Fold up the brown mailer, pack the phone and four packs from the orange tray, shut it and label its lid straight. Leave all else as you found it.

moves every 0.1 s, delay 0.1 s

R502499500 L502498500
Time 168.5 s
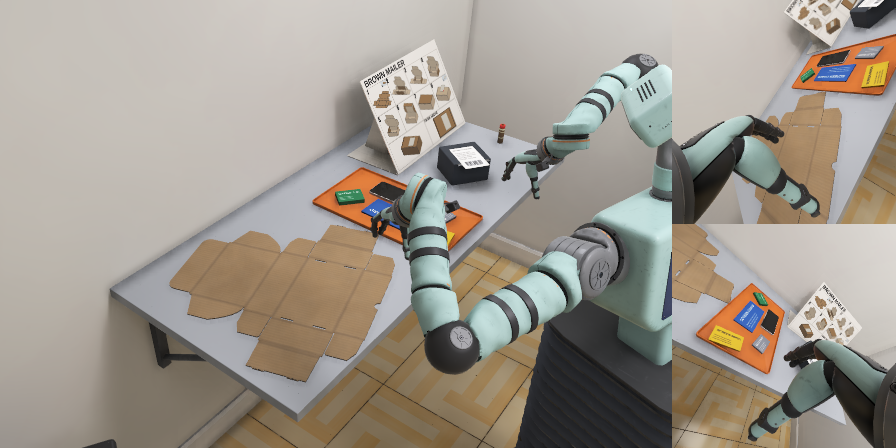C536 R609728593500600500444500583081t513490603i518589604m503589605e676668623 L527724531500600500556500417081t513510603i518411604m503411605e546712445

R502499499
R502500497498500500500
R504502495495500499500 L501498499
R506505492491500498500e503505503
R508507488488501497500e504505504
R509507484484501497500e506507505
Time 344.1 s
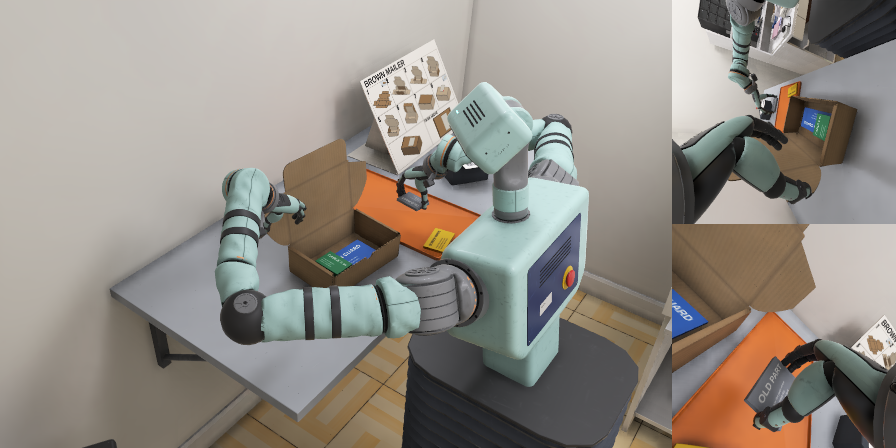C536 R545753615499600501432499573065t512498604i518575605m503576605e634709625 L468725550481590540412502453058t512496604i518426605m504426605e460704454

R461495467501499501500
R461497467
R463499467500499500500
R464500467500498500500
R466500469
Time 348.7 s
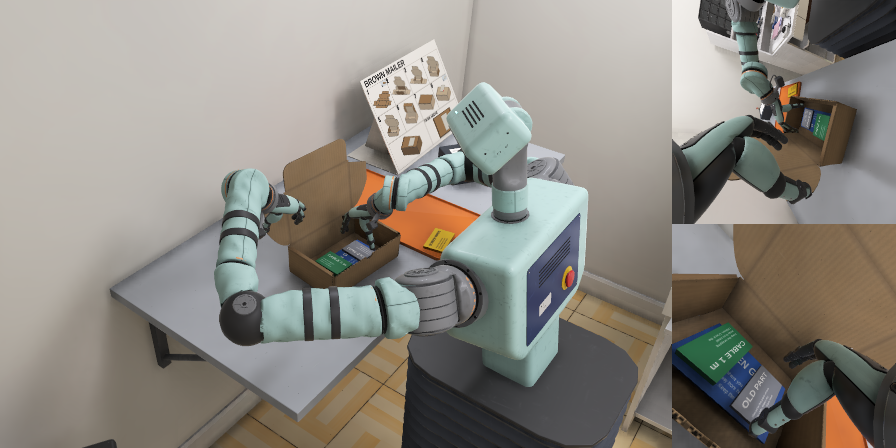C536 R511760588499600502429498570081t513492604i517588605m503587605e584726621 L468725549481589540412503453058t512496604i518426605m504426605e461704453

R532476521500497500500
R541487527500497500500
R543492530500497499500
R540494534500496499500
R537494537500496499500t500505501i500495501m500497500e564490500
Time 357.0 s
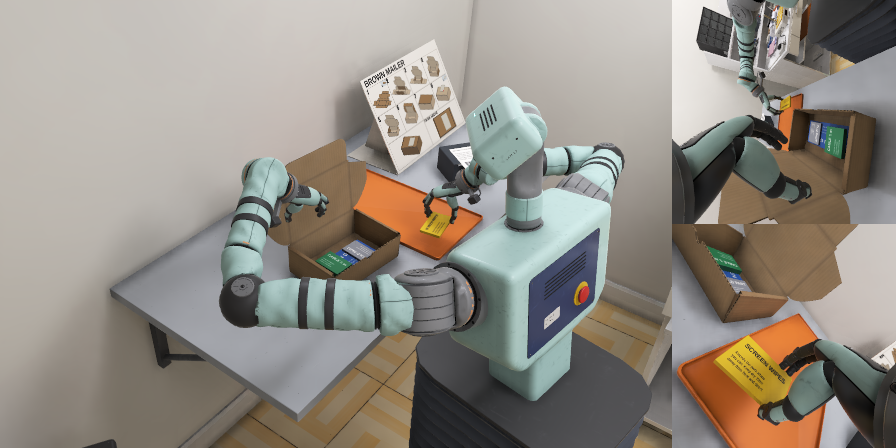C536 R564760610498600501413498549049t512507605i518568606m503569605e661718604 L480725558487589543406502466058t513496604i518426605m504426605e459703464

R458480496500510500500
R456485490500509500500
R456490483501508500500
R457494478501507500500
R459497476501506501500
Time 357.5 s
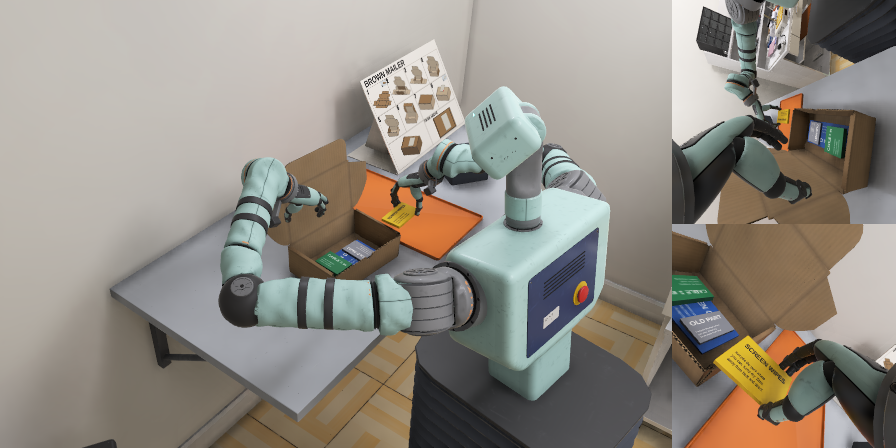C536 R540752605499600501423498563049t512507605i518568606m503569605e632723613 L479725558487590543406502466058t513496604i518426605m504426605e459703464

R461499475500505501500
R463499476500504501500
R469499479500504501500
R476499482500503501500
R485499488
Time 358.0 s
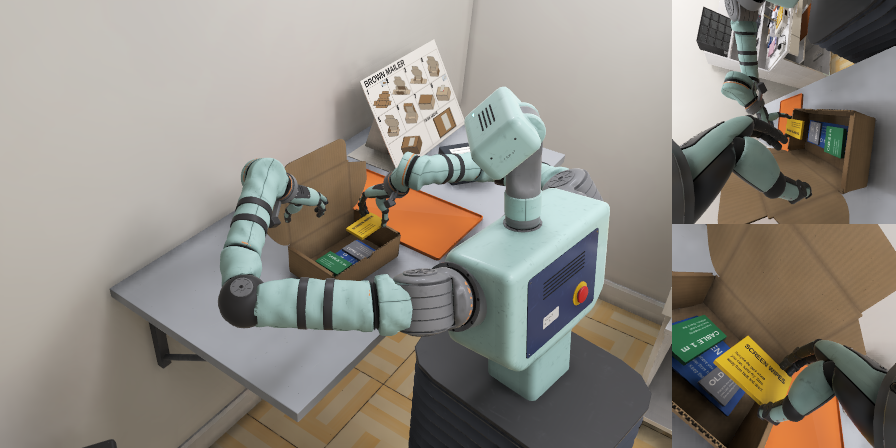C536 R519752593499600502429498570049t512507605i518568606m503569605e603725611 L479725558487589543406503466058t513496604i518426605m504426605e459703463

R494499495500501500500
hold
hold
hold
hold
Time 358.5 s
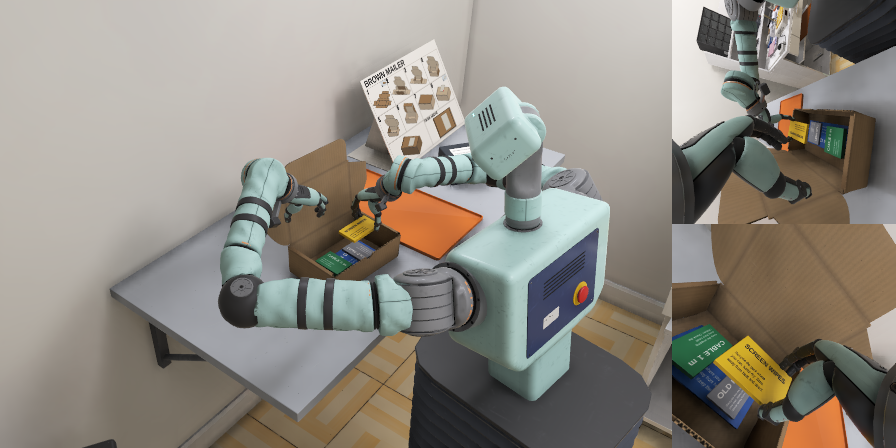C536 R516753591499600502430498571049t512507605i518568606m503569605e598725610 L479725558487589543406503466058t513496604i518426605m504426605e459703463

R501509500500499501500
R501521500
R501527500500499500500
R501529501500499500500
R501525500
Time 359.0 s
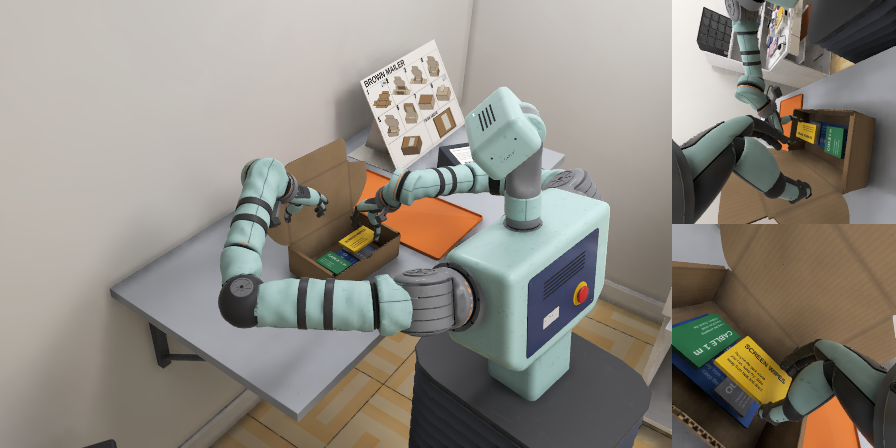C536 R516763592499600502429498570049t512507605i518568606m503569605e600731608 L479725558487589543406503466058t513496604i518426605m504426605e459703463

R501517499
R501508499
Rt501514499i499491499m501495499
Rt500505500i500497500m500498500
Rt500499500i500501500m500501500
Rt500499500i500501500
Rt500499500i500502500m500502500
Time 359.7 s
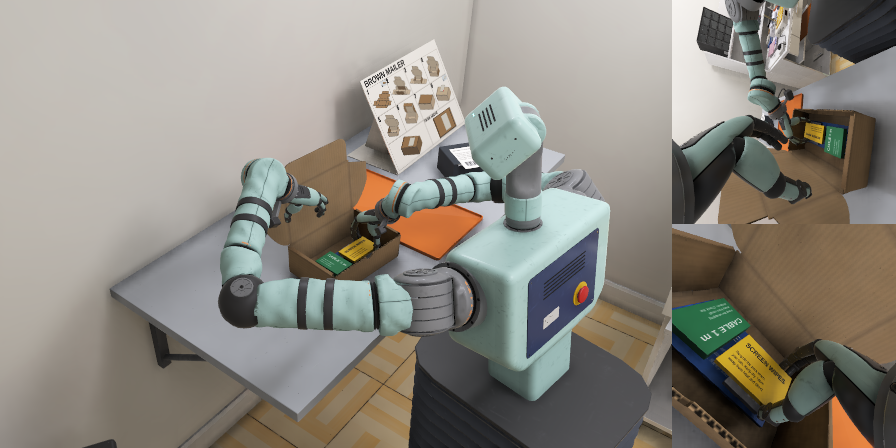C536 R516769592498600502428498570052t512505604i518570606m503570605e601735607 L479725558487589543406503466058t513496604i518426605m504426605e459703463

Rt500498500i500502500m500502500
Rt500495500i500506500m500506500
hold
Rt500498500
Rt500501500
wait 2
R501487500 L489498499499498500500
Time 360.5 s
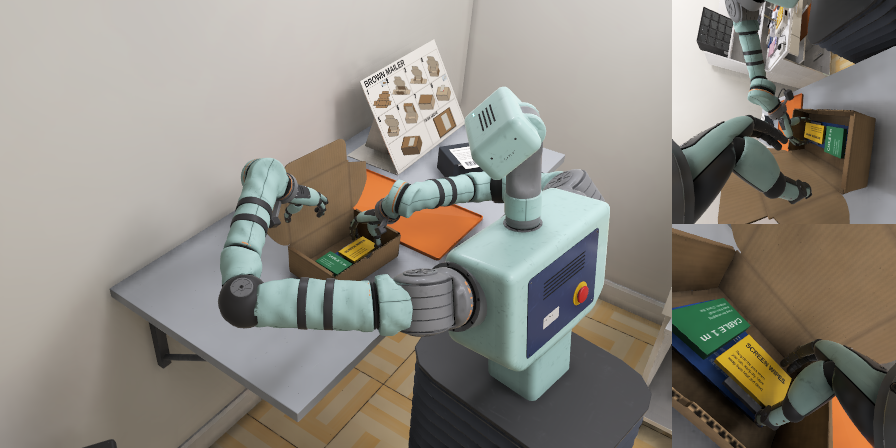C536 R516769592498600502428498570063t512501605i518576606m503576605e601735607 L479725558487589543406503466058t513496604i518426605m504426605e459703463

R501473500 L477498498499495499500
R502462501 L474498498499494498500
R502456502500499500500t500503500i500498500m500498500 L475498498499495499500
R502465503502494500500i500499500m500499500 L486498498499497500500
R503477505503488500500t501509500i500495500m500497500 L497498499
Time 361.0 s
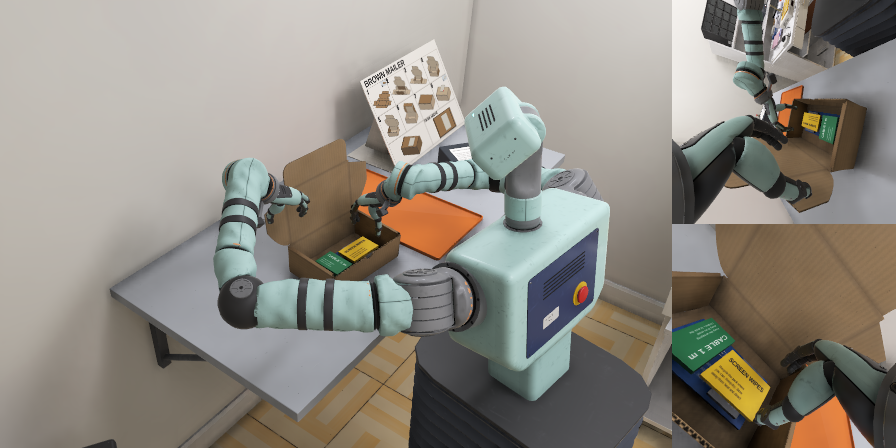C536 R516755592498600502428497569061t512502605i518576606m503576605e599727609 L468725557486591540409504459058t513496604i518426605m504426605e459703463

R504484506504485501500t500502500i500499500m500499500
R504488506504483502500t500507500i500495500m500496500
R504490506504483501500t500497500i500501500m500500499
R504491506505483501500m500501500
R504491507505483501500
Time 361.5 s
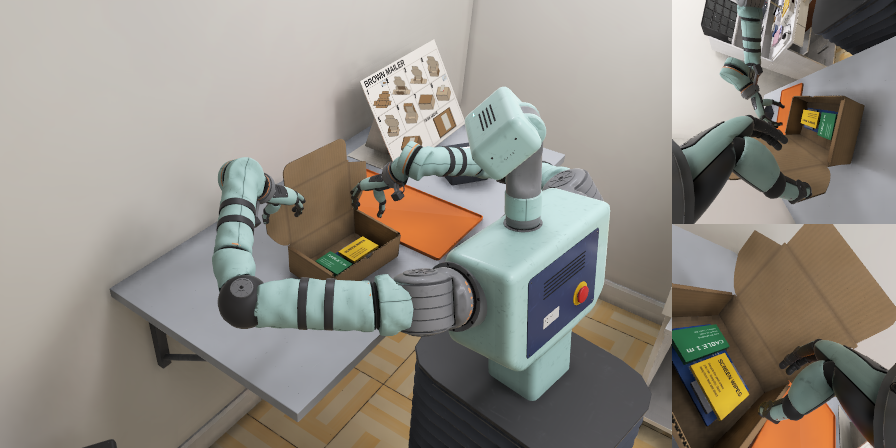C536 R518746596495600508412492546051t513509605i518572606m503573605e606724612 L467725557485591539409504458058t513496604i518426605m504426605e459703462

R504491508504483501500
R504490508504483502500e513503501
R505491507504483502500
R505491507504483501500
R505491507504484501500
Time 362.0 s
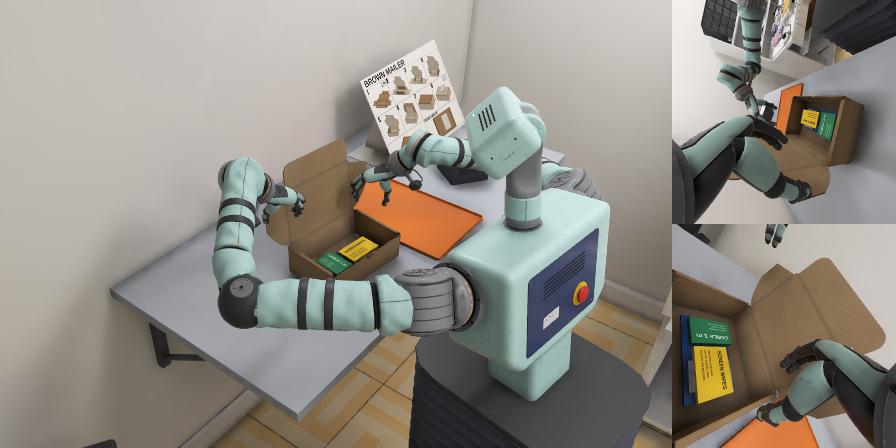C536 R519742600489598514402487514057t513505605i518574606m503575605e614724613 L467725557485591539409504458058t513496604i518426605m504426605e459703462

R504491507504483501500
R504491508505483501500
R504490507505483501500
R504490507504483501500
R504491508504483501500
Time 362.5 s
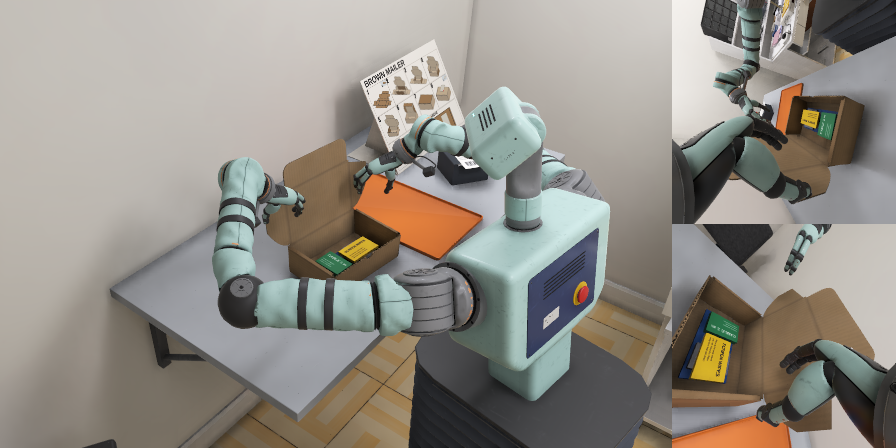C536 R521737605482597518403486480057t513505605i518574606m503575605e619722614 L467725557485591539409504458058t513496604i518426605m504426605e459703462

R505491508505483501500
R505491507505483501500
R504491507504483501500
R504491507504483501500
R504490507505483501500
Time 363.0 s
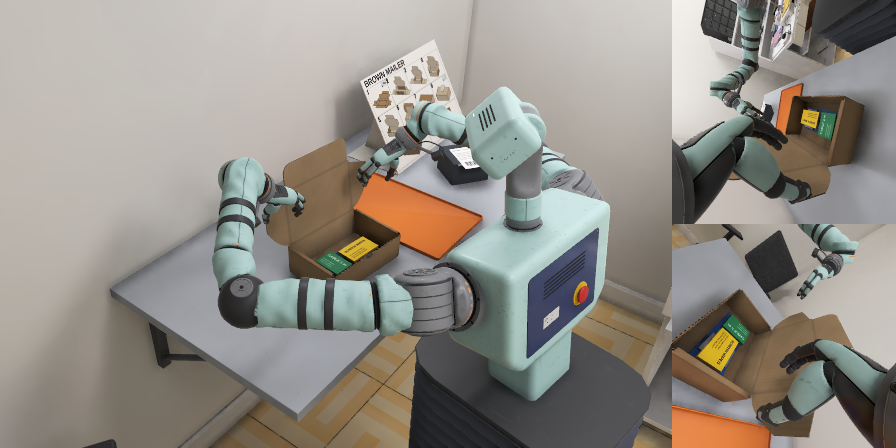C536 R523733609474595519415487449057t513505605i518574606m503575605e620721615 L467725557485591539409503458058t513496604i518426605m504426605e459703462

R504490508505483501500
R504491508504484501500
R504491507504484501500
R504491507505483501500
R504491508505483501500
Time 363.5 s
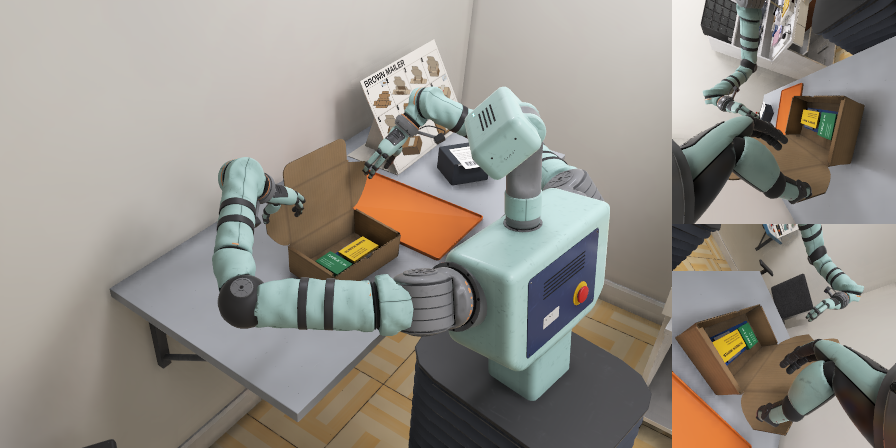C536 R524728614466593517436490423057t513505605i518574606m503575605e617719615 L467725557485591539409503458058t513496604i518426605m504426605e459703462

R504491507504485501500
R504493506504487501500
R503494504503490500500
R502496502502495500500
hold
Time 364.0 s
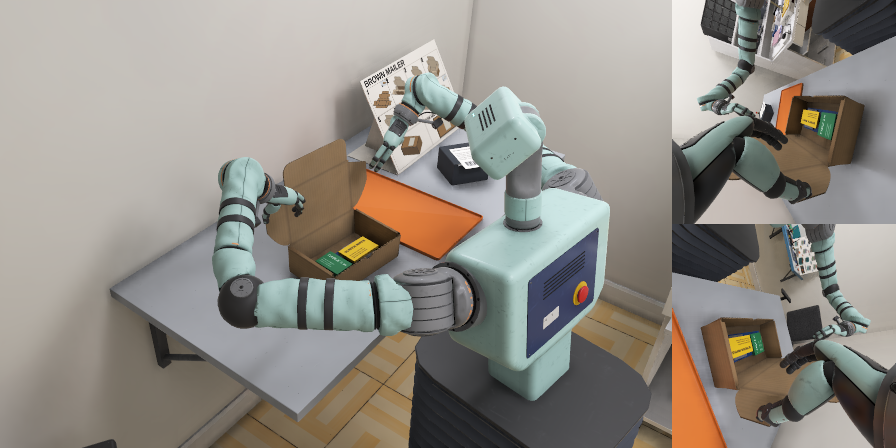C536 R526725617460591513460496409057t513505605i518574606m503575605e613715616 L467725557485591539409503458058t513496604i518426605m504426605e459703462

R501498499500500500500
hold
R501499499
hold
hold
R501499499
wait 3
R491504506500498500500 L493504512500503500500
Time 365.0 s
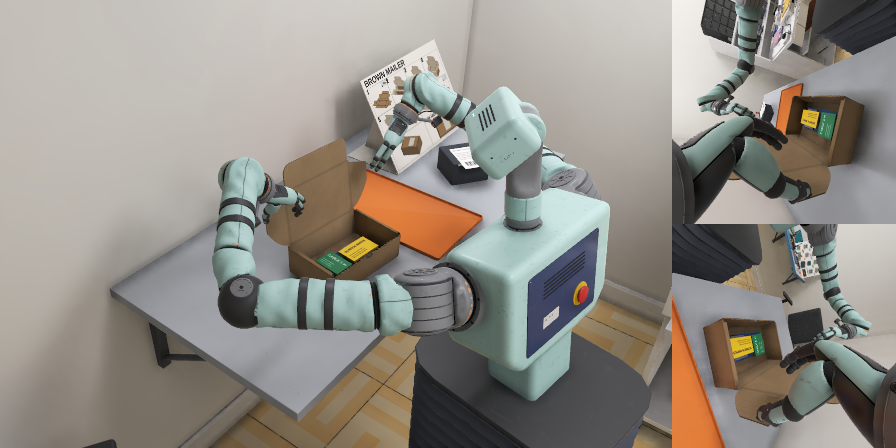C536 R526725618460591513461496408057t513505605i518574606m503575605e613715616 L467725557485591539409503458058t513496604i518426605m504426605e459703462

R480509512499496500500 L486509524500506499500
R475511513499495500500 L486511527500506499500
R476511508500496500500 L491511524500504500500
R482513496501502500500 L503513518500498501500
R488514487502509500500 L512515513500491502500
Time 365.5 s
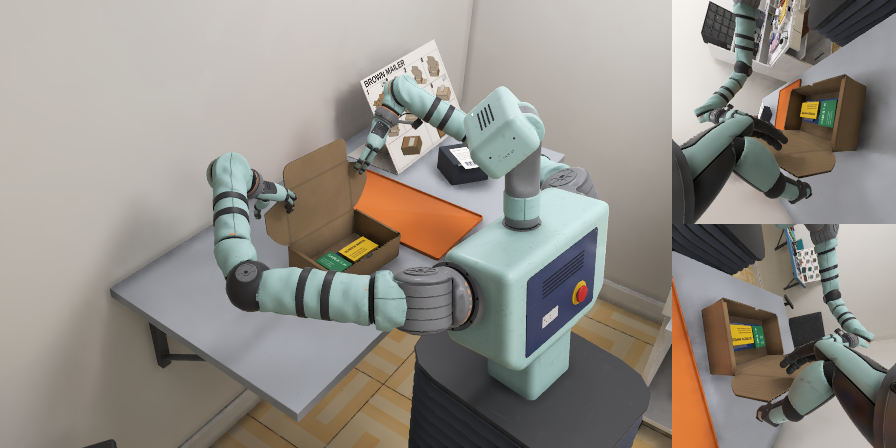C536 R514731623460591509467495406057t513505605i518574606m503575605e600715613 L461731569490591540406505465058t513496604i518426605m504426605e460706476

R495509488502513500500 L513509506500487502500
R501503492501514500500 L509502500500486501500
R503500494501515499500 L507500498500486501500t500498500
R502500495501515499500m500499500 L506500498499485501500t501496500
R501500495501514500500t501503500 L506500499499486501500t501495501
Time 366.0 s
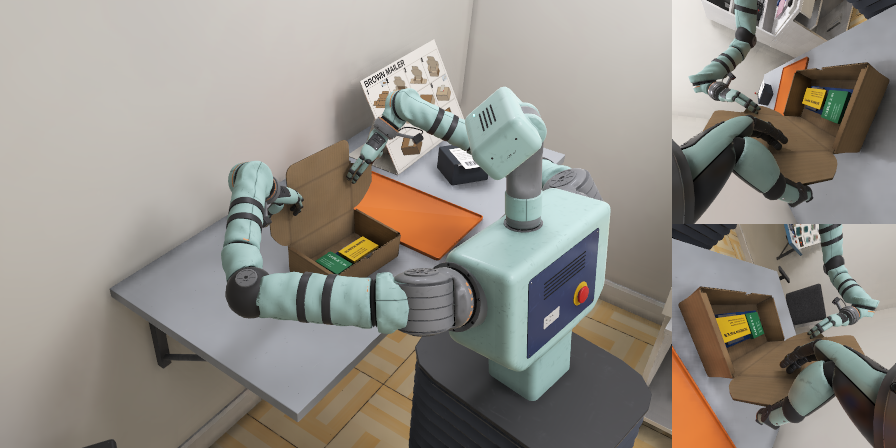C536 R513734618465591522444498417059t512503604i518574606m504575605e604719613 L466734571478591535418502443061t512499604i518426605m504426605e460708474

R501500495501513499500m499499500 L506498500499487501500
R501499495501513499500t502504500 L507498500499487500500t502494501e499491498
R500499494501513500500t502502501i500498500m499497500 L507498500499488500500t501497501i500503500m499503500
R500499494500512500500i500493499m499492500 L507498501499489501500t501498500i500509500m500508500
R500499494500511499500t501501500i500489499m499488500e498501499 L507498501499489501500t501499500i500512500m500512500
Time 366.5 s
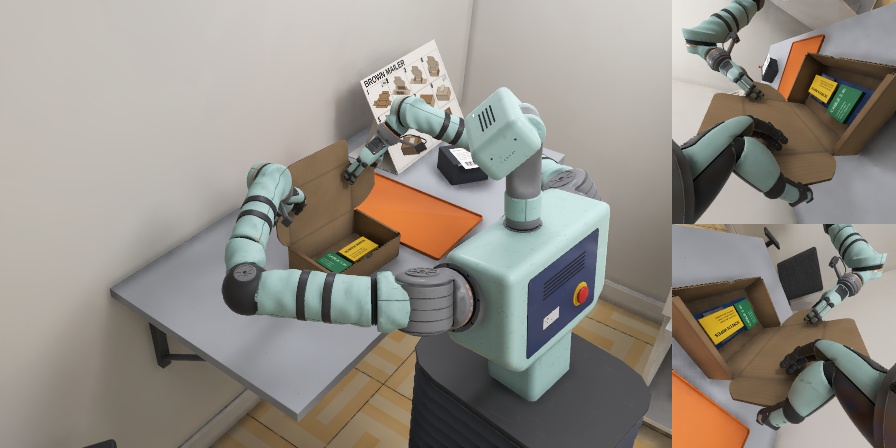C536 R513734615473591531425500434058t511502604i518573606m504572605e608719614 L468734570469591526434499425060t512500604i518428605m503428605e459703471

R500499494501511499500t502501500i500488500m500488500 L507498501499489501500t501498500i500512500m500512500
R500499493501509500500i500488500m500488500 L508498501500491501500i500512500m500512500
R503498490502500502500i500489500m500488500 L512498499500499500500i500512500m500512500
R505498486504491504500i500489500m500489500 L514497497500508499500t500497501i500508500m500507500
R504499485504487505500t501510500i500499499m500501499 L514498497500513498500t501484501i500504498m500500499
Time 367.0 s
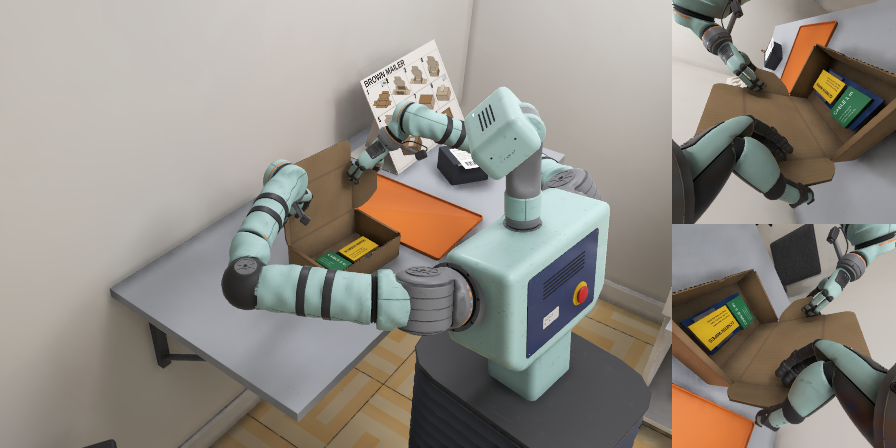C536 R514734612475590536419501441041t512501604i518555605m503553605e609719614 L473734570466591522443498418042t512501604i518447606m504446605e459701472

R502499487504486506500t502523499i499494497m500500498 L513498499500514498500t502470498i500509495m500501497
R500500490504487506500t503534495i499488494m500497496 L510499501500514498500t502462494i499514493m500505496
R499501492504487506500t503531494i499487494m500494497 L508500503501514498500i499511495
R499501494503487506500t503528490i500486494m501489497 L506500503501513499500t502475490i499515495m500513497
R500500495503490506500t502519492i500488497m501489498 L504499501501510499500t501483492i500513496m500512498
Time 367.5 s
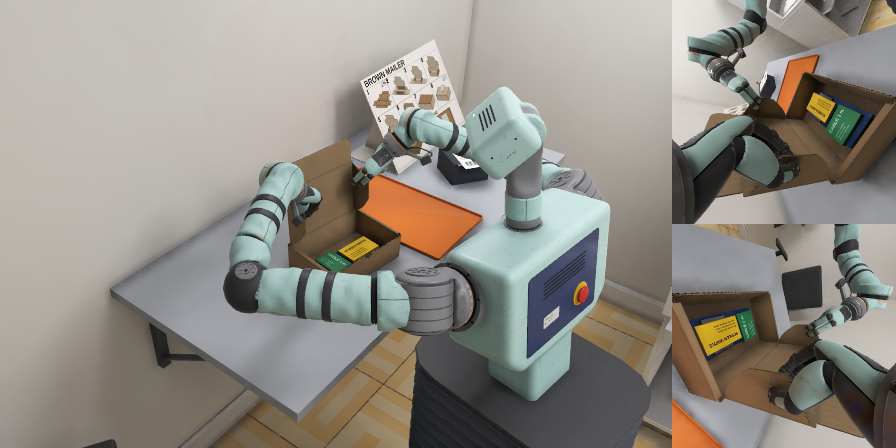C536 R513735606456583534437499422003t514529602i517542600m503548602e612725613 L478735571476592531423501436002t514470602i517459600m503452601e459704473

R502500495501496507500i498486496m500490499 L504499499503504497500i499515495m501510499
R502501496499502508500t501519492i497484494m500492499 L503500498505497495500t501481491i498518492m501507499
R501501496498504508500t501521491i499482491m500494499 L502500498506493495500t501478490i498518492m501506499
R501501497498504508500t501523490i498481491m500493499 L502501498506493496500m500506499
R500501499499503505500t501520492i498484493m500495499 L501501499504496497500t500481493i498514493m499504499
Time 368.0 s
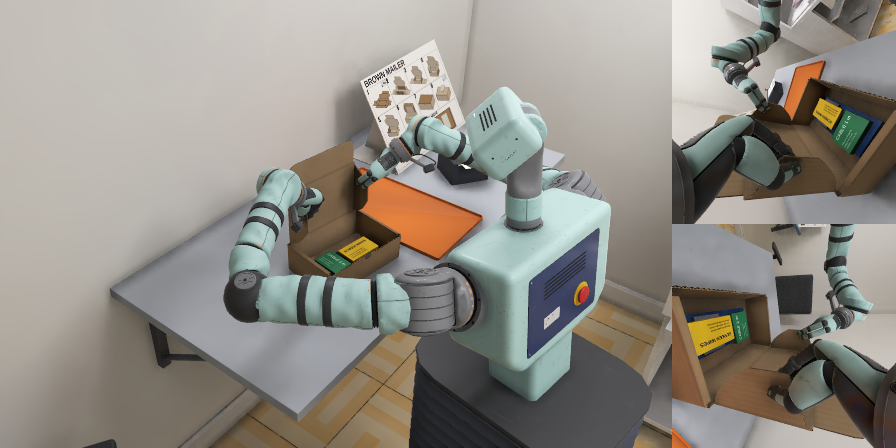C536 R514735604444576534439490421000t514528603i517539603m504537602e616731611 L480734571481591538424511436000t515473603i517463603m505462602e459707470

Rt500515495i499488495m500497500 Lt500487496i499509496m498502500
Rt499510497i499492496m500499500 Lt500492498i499506498m499501501
Rt500513496i499491496 Lt500488496i499507496m500501500
R499501500t501523491i498485492m500496497 Lt502478491i499513493m500504498
Rt502528487i498482489m500494496 Lt503471486i498516490m501506495
